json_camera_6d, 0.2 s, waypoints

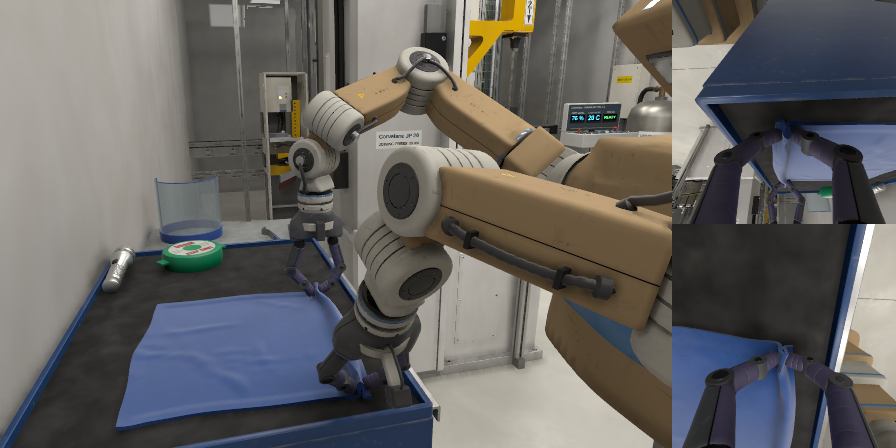R -33 116 850, 1 96 27, 97 -8 24, 3, tips 0 -13 142, 0 7 141. L 30 193 575, -11 71 70, -97 8 -23, 6, tips 0 14 143, 0 -9 142. Camera 355, -1 -96 -27
{"right": {"position": [-0.033, 0.116, 0.850], "rotation": [-0.247, -0.258, 0.934, 0.969, -0.075, 0.236], "gripper": 0.003, "thumb": [0.000, -0.013, 0.142], "index": [0.000, 0.007, 0.141]}, "left": {"position": [0.030, 0.193, 0.575], "rotation": [0.217, 0.704, -0.676, -0.969, 0.075, -0.234], "gripper": 0.006, "thumb": [0.000, 0.014, 0.143], "index": [0.000, -0.009, 0.142]}}

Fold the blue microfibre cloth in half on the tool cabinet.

{"right": {"position": [-0.033, 0.117, 0.850], "rotation": [-0.247, -0.259, 0.934, 0.969, -0.075, 0.235], "gripper": 0.001, "thumb": [0.000, -0.011, 0.143], "index": [0.000, 0.008, 0.143]}, "left": {"position": [0.031, 0.194, 0.575], "rotation": [0.212, 0.704, -0.677, -0.970, 0.070, -0.231], "gripper": 0.008, "thumb": [0.000, 0.014, 0.144], "index": [0.000, -0.012, 0.144]}}
